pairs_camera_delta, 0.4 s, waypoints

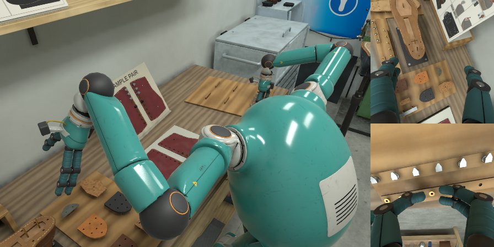R 398 -104 1451, 0 81 58, 56 -48 67, 23, tips 0 -21 129, 12 20 130, -12 20 131. L -319 105 678, -54 77 33, -55 -63 55, 126, tips 0 75 145, 12 -74 147, -12 -74 147. Base. Camera 1611, 0 -81 -58

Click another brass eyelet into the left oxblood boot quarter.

R: position x=+0 y=+12 z=+7 grip=-6 thumb thumb_x=+0 thumb_y=+4 thumb_z=-1 index index_x=+0 index_y=-3 index_z=-1 middle middle_x=+0 middle_y=-3 middle_z=+0 | L: position x=+0 y=+0 z=+0 | base forward=+0 left=+0 turn_left=+0.0
